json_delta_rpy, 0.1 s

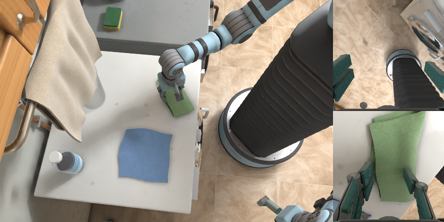R 491 -307 41, 0 0 -100, -94 33 0, 55. L 553 212 206, 0 0 -100, 0 -100 0, 120. Camera 741 -7 963, -20 -26 -95, -78 63 -1

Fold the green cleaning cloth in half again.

{"right": {"position": {"x": -2.7, "y": -3.5, "z": 5.9}, "rotation": {"roll": 0.0, "pitch": 0.0, "yaw": 3.3}}}
